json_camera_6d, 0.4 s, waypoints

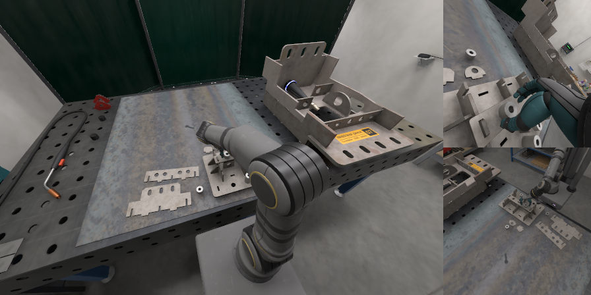R 28 23 676, 0 69 73, 76 -47 44, 46, tips 13 10 105, 18 68 106, 4 69 105. Base. Camera 628, 0 -69 -73
{"arm": {"position": [0.028, 0.023, 0.676], "rotation": [-0.648, -0.555, 0.522, 0.762, -0.471, 0.445], "gripper": 0.046, "thumb": [0.013, 0.010, 0.105], "index": [0.018, 0.068, 0.106], "middle": [0.004, 0.069, 0.105]}, "base": [0.000, 0.000, 0.000]}

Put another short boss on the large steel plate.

{"arm": {"position": [0.028, 0.031, 0.684], "rotation": [-0.648, -0.555, 0.521, 0.762, -0.471, 0.445], "gripper": 0.045, "thumb": [0.013, 0.012, 0.105], "index": [0.018, 0.067, 0.106], "middle": [0.004, 0.067, 0.105]}, "base": [0.000, 0.000, 0.000]}
